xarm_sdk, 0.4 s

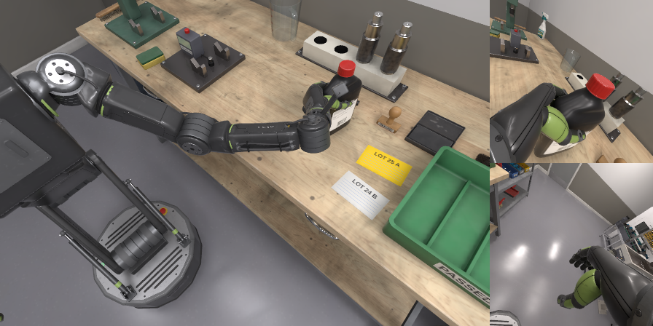R 387 -61 454, 0 0 -100, 97 -23 0, 70, tips 15 4 124, 21 90 125, 4 89 126, -13 90 122, -27 92 108. L 464 715 277, 20 87 -45, 97 -23 -2, 51, tips 16 -6 125, 21 -72 126, 3 -72 125, -13 -72 122, -28 -70 109. Camera 701 176 834, -42 33 -85, 72 69 -9
right.set_servo_cartesian([386.8, -61.4, 454.0, 180.0, 0.0, 76.4])
right.set_gripper_position(620)
right.move_thumb(14.9, 4.3, 124.2)
right.move_index(21.3, 89.5, 125.5)
right.move_middle(4.2, 89.2, 125.8)
right.move_ring(-12.7, 89.5, 121.5)
right.move_little(-27.4, 92.0, 108.2)
left.set_servo_cartesian([463.8, 714.8, 277.1, -177.2, -63.1, 74.1])
left.set_gripper_position(453)
left.move_thumb(16.0, -6.2, 124.6)
left.move_index(20.8, -72.4, 125.6)
left.move_middle(3.5, -72.3, 125.1)
left.move_ring(-12.7, -72.1, 122.1)
left.move_little(-28.3, -70.4, 108.9)

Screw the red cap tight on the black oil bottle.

right.set_servo_cartesian([387.7, -60.0, 453.7, 180.0, 0.0, 76.4])
right.set_gripper_position(624)
right.move_thumb(14.2, 3.6, 124.0)
right.move_index(21.2, 89.5, 125.4)
right.move_middle(4.2, 89.8, 125.7)
right.move_ring(-12.7, 90.0, 121.3)
right.move_little(-28.1, 91.6, 108.4)
left.set_servo_cartesian([464.1, 715.1, 279.2, -177.6, -62.6, 74.6])
left.set_gripper_position(320)
left.move_thumb(16.9, -42.2, 118.6)
left.move_index(20.7, -54.3, 121.2)
left.move_middle(3.7, -62.1, 121.5)
left.move_ring(-12.7, -68.2, 121.1)
left.move_little(-28.5, -68.0, 108.6)
